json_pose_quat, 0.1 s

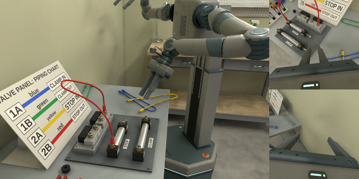R 422 -434 483, 76 14 -64, 30 -94 16, 128. L 529 427 124, 57 11 -82, 24 -97 4, 28. Base. Camera 839 1251 549, -28 -87 -41, -95 30 0
{"right": {"position": [0.422, -0.434, 0.483], "rotation": [0.007, 0.888, 0.174, 0.426], "gripper": 0.128}, "left": {"position": [0.529, 0.427, 0.124], "rotation": [0.019, -0.945, -0.122, -0.303], "gripper": 0.028}, "base": [0.000, 0.000, 0.000]}

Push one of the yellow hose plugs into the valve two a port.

{"right": {"rotation": [0.007, 0.887, 0.174, 0.427]}, "left": {"position": [0.516, 0.374, 0.092], "rotation": [0.062, -0.934, -0.212, -0.282]}}
